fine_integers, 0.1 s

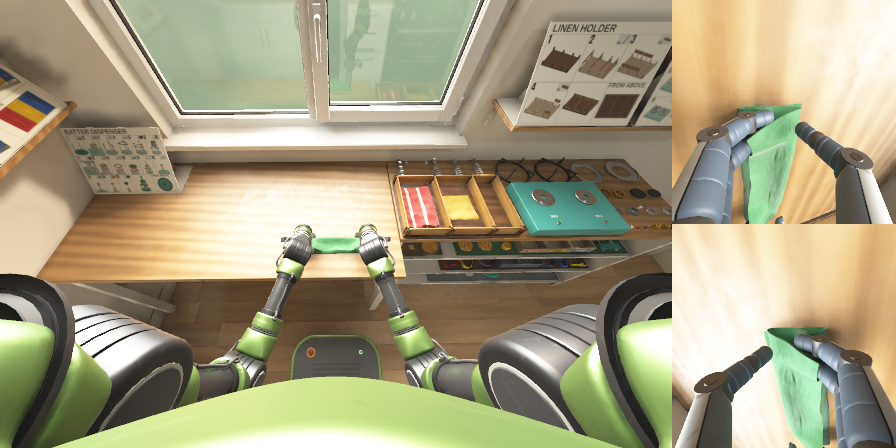R 535 -111 816, 32 5 -95, -95 7 -32, 24, tips 0 -21 145, 12 20 146, -12 20 147. L 533 110 817, 32 -6 -95, 95 5 32, 23, tips 0 21 146, 12 -19 147, -12 -19 147. Base. Head 0 58. Camera 101 0 1646, 53 0 -85, 0 -100 0
53531,-11056,81584,-19593,20768,-2700,2366,0,-2120,14538,1151,1952,14618,-1152,1960,14654,53289,11011,81666,19740,20602,2657,2333,0,2105,14553,1151,-1947,14657,-1152,-1929,14680,0,0,0,-13,10129

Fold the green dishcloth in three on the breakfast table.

53544,-11044,81384,-20532,21509,-1044,2544,0,-2257,14516,1152,2055,14607,-1151,2065,14641,53271,11005,81542,20685,21334,988,2530,0,2176,14535,1151,-2045,14640,-1151,-2115,14654,6,-22,0,-11,10128
